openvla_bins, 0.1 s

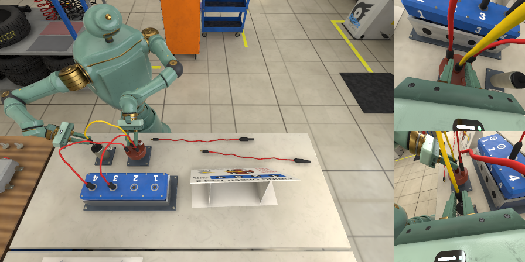R -516 44 874, 86 27 42, 0 84 -54, 15. L -320 62 917, 0 98 21, -100 0 -1, 27. Base. Camera 957, 1 -54 -84

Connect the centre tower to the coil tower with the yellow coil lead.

128 128 129 128 128 128 0 128 128 128 128 128 128 63 128 128 128
